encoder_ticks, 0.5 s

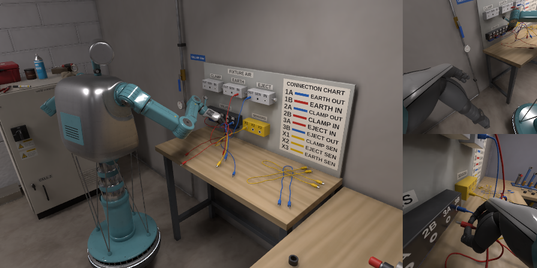R joints 38 41 -32 97 -1 -104 133, 551 -449 124, 55 -16 -82, -26 -97 2, 2, tips 18 34 106, 19 56 108, 6 45 63. L joints -20 54 48 128 101 -86 1, 307 350 230, -17 -38 -91, -91 42 0, 96, tips 15 12 123, 21 -106 124, 4 -106 125. Torso joints 318. Base. Camera -813 -1308 790, 73 55 -41, 58 -81 -6
2485,2519,1685,3151,2042,869,3562,2,18,34,106,19,56,108,6,45,63,1816,2664,2599,3505,3193,1065,2061,96,15,12,123,21,-106,124,4,-106,125,318,0,0,2048

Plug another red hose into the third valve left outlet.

2514,2495,1680,3100,2031,875,3558,0,19,39,104,20,51,105,6,45,63,1816,2664,2599,3506,3193,1065,2062,96,15,12,123,21,-106,124,4,-106,125,318,0,0,2048
